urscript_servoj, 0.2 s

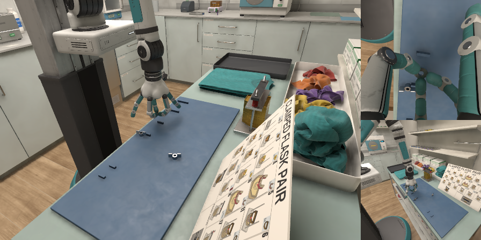R joints 20 38 133 -1 9 33, 390 -119 59, 0 0 -100, 61 -79 0, 16, tips 0 -15 133, 96 -31 142, 10 13 133, -10 13 133, -92 -30 144. Torso joints 730. Base. Camera 739 -759 496, -31 78 -54, 94 35 -4
servoj([0.3471, 0.6702, 2.3163, -0.0105, 0.1558, 0.5801])
rq_move(229)
set_thumb([0.000, -0.015, 0.133])
set_index([0.096, -0.031, 0.142])
set_middle([0.010, 0.013, 0.133])
set_ring([-0.010, 0.013, 0.133])
set_little([-0.092, -0.030, 0.144])
set_torso([0.730])
set_base([0.000, 0.000, 0.0000])

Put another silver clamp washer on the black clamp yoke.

servoj([0.2772, 0.6436, 2.2071, 0.0263, 0.2926, 0.4666])
rq_move(253)
set_thumb([0.000, -0.008, 0.128])
set_index([0.099, -0.032, 0.140])
set_middle([0.005, 0.007, 0.128])
set_ring([-0.005, 0.008, 0.128])
set_base([0.000, 0.000, -0.0001])
